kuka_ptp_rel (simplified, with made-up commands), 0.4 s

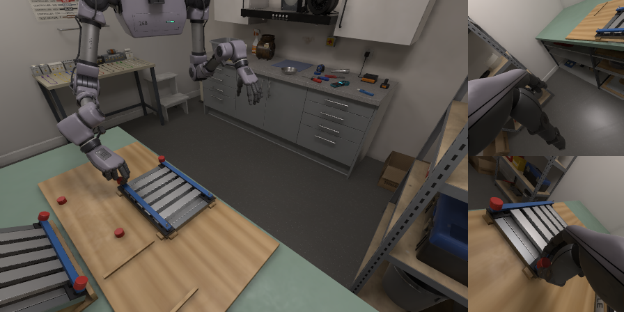R joints 7 23 88 46 -65 -40, 499 -362 68, 0 -1 -100, 82 58 0, 17, tips 14 31 124, 22 63 125, 5 63 125, -12 41 58, -27 38 53. L joints -5 -4 131 -3 -89 -2, 410 260 214, 0 0 -100, -100 0 0, 96, tips 15 12 123, 26 -105 124, 5 -106 125, -16 -106 122, -40 -102 103. Torso joints 655. Base. Camera 1237 -365 634, -66 45 -60, 55 83 2

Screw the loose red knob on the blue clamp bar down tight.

R: PTP_REL {A1 -3.09, A2 -2.87, A3 3.53, A4 -11.88, A5 4.70, A6 16.81}
R: GRIP(2.0)
R: SET_little({little_x -0.2, little_y 0.8, little_z -1.7})
L: PTP_REL {A1 -0.02, A2 -0.06, A3 0.00, A4 -0.03, A5 0.01, A6 -0.03}
